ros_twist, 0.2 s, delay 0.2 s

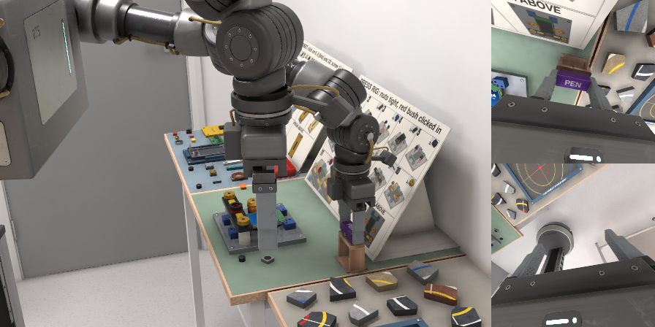R 487 -385 342, 0 0 -100, 0 -100 0, 110. L 645 50 76, 0 0 -100, 27 -96 0, 54. Base. Camera 495 -1078 699, -4 92 -39, 100 2 -5

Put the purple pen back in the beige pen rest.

right_twist: {linear: {x: 0.000, y: 0.000, z: 0.000}, angular: {x: 0.00, y: 0.00, z: 0.00}}
right_gripper: {position: 0.110}
left_twist: {linear: {x: 0.000, y: 0.000, z: 0.000}, angular: {x: 0.00, y: 0.00, z: 0.00}}
left_gripper: {position: 0.069}
cmd_vel: {linear: {x: 0.000, y: 0.000}, angular: {z: 0.00}}
